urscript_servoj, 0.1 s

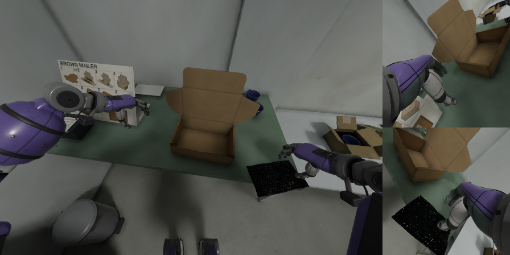R joints -22 45 36 134 59 -62 -11, 316 -350 938, 8 -5 -100, 93 36 5, 55, tips 15 12 124, 21 82 126, 4 82 125, -13 82 122. L joints 45 57 -23 111 75 -60 -15, 485 216 996, 12 -12 -99, -69 70 -17, 71, tips 15 -4 124, 21 -90 125, 4 -90 125, -12 -90 122. Torso joints 485. Base. Head 0 51. Camera 134 0 1371, 63 0 -77, 0 -100 0
servoj([-0.3916, 0.7898, 0.6237, 2.3451, 1.0350, -1.0790, -0.1864]) # right
rq_move(110) # right
set_thumb([0.015, 0.012, 0.124]) # right
set_index([0.021, 0.082, 0.126]) # right
set_middle([0.004, 0.082, 0.125]) # right
set_ring([-0.013, 0.082, 0.122]) # right
servoj([0.7804, 0.9916, -0.4065, 1.9400, 1.3111, -1.0522, -0.2637]) # left
rq_move(65) # left
set_thumb([0.015, -0.004, 0.124]) # left
set_index([0.021, -0.090, 0.125]) # left
set_middle([0.004, -0.090, 0.125]) # left
set_ring([-0.012, -0.090, 0.122]) # left
set_torso([0.485])
set_base([0.000, 0.000, 0.0000])
set_head([0.0003, 0.8842])

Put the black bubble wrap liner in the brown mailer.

servoj([-0.3606, 0.7236, 0.5649, 2.3107, 0.9388, -1.0950, -0.0904]) # right
rq_move(103) # right
set_thumb([0.015, 0.011, 0.124]) # right
set_index([0.021, 0.083, 0.126]) # right
set_ring([-0.013, 0.084, 0.122]) # right
servoj([0.7827, 0.9919, -0.4075, 1.9375, 1.3121, -1.0560, -0.2635]) # left
rq_move(60) # left
set_thumb([0.015, -0.002, 0.124]) # left
set_index([0.021, -0.091, 0.125]) # left
set_middle([0.004, -0.091, 0.125]) # left
set_ring([-0.012, -0.091, 0.122]) # left
